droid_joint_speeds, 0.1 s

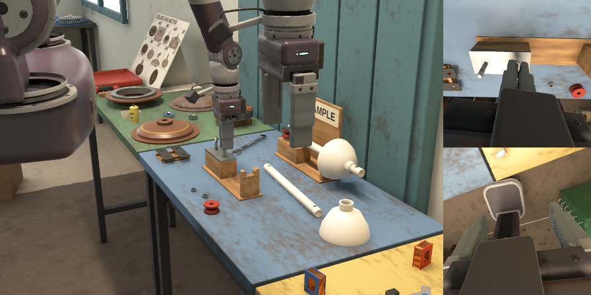R joints 0 17 19 113 0 31 0, 396 -191 1134, 0 0 -100, 0 -100 0, 94. L joints 23 61 25 69 0 24 -24, 469 365 908, 0 0 -100, -2 -100 0, 6. Torso joints 890. Camera 125 -855 1368, 25 90 -35, 96 -27 -2

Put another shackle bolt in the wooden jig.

[0.00, 0.00, 0.00, 0.00, 0.00, 0.00, 0.00, 0.00, 0.00, 0.02, 0.00, -0.01, 0.00, -0.01, 0.00, 1.00, 0.000]
